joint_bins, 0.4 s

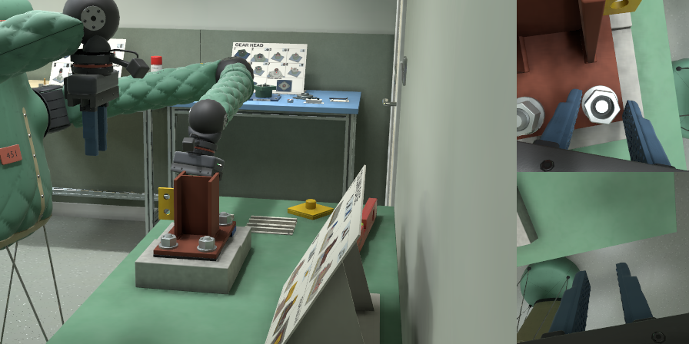R joints 125 71 -99 103 -73 111 25, 658 -520 335, 0 0 -100, 14 -99 0, 28. L joints 102 30 -96 113 -73 65 -23, 646 -88 104, -8 -36 -93, -97 22 0, 43. Torso joints 552. Camera 1267 -1611 602, -28 93 -24, 96 29 2

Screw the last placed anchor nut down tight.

128 128 128 128 128 128 128 65 138 129 118 139 105 114 203 98 128
